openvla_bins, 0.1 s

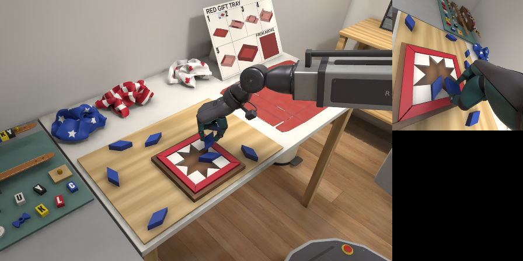R 39 21 940, -2 74 68, -100 -1 -1, 7, tips 15 28 122, 15 67 123, 7 33 73, -8 29 66, -17 31 59. Base. Camera 1492, 4 -77 -64

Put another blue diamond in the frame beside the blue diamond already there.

125 130 126 127 132 131 0 128 128 128 128 128 128 128 128 128 128 128 128 128 128 128 128 128 128
